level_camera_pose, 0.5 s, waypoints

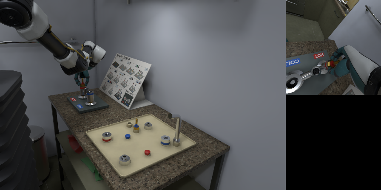R -356 397 1190, 0 100 0, -98 0 22, 27, tips 15 25 124, 23 69 125, 7 66 126, -10 40 66, -22 39 59. Base. Camera 512, 2 36 93, 100 -5 0
R411599547500600500402500522027t500500500i500500500m500500500r500500500l500500500 B500500500

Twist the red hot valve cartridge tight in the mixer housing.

R411599547500600500409500542021t500507499i500497500m500499500
